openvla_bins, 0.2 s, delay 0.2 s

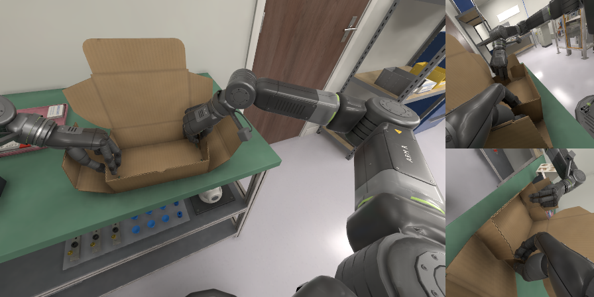R -77 -34 570, -13 33 93, -95 22 -21, 0, tips 14 40 124, 24 53 124, 6 53 125, -10 43 56, -22 42 50. L -281 51 458, 24 75 62, -90 42 -16, 0, tips 15 -39 124, 24 -50 126, 6 -51 125, -10 -42 56, -22 -42 51. Base. Head -32 38. Camera 443, 9 -69 -72

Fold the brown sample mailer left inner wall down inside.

128 128 128 128 128 128 0 128 128 128 128 128 128 128 128 128 128 128 128 128 128 128 127 128 131 125 129 128 0 128 128 128 128 128 128 128 128 128 128 128 128 128 128 128 128 128 128 128 128
